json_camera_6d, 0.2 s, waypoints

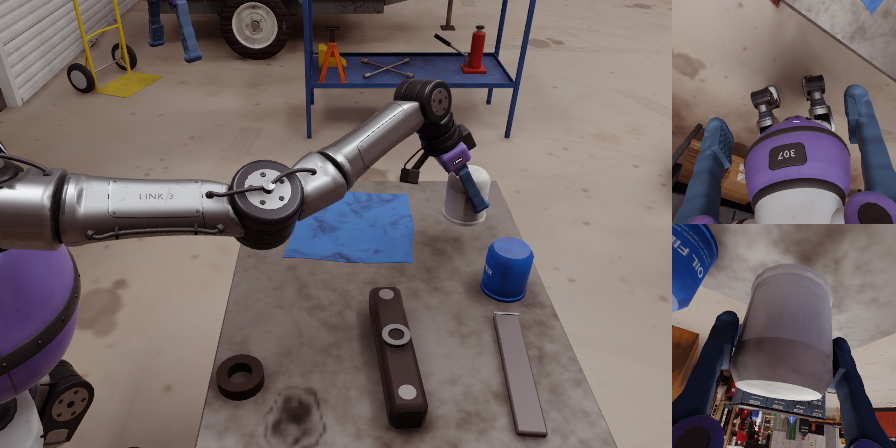R 236 -60 1015, 48 64 61, -26 -56 79, 78. L -278 -305 971, 0 82 58, 71 41 -58, 100. Camera 658, 0 -82 -58
{"right": {"position": [0.236, -0.060, 1.015], "rotation": [-0.838, 0.537, 0.101, -0.261, -0.555, 0.790], "gripper": 0.078}, "left": {"position": [-0.278, -0.305, 0.971], "rotation": [0.705, -0.408, 0.580, 0.709, 0.407, -0.576], "gripper": 0.100}}

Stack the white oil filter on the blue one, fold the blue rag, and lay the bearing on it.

{"right": {"position": [0.247, -0.076, 0.974], "rotation": [-0.845, 0.520, 0.125, -0.227, -0.560, 0.797], "gripper": 0.060}, "left": {"position": [-0.278, -0.304, 0.971], "rotation": [0.705, -0.409, 0.579, 0.709, 0.407, -0.576], "gripper": 0.100}}
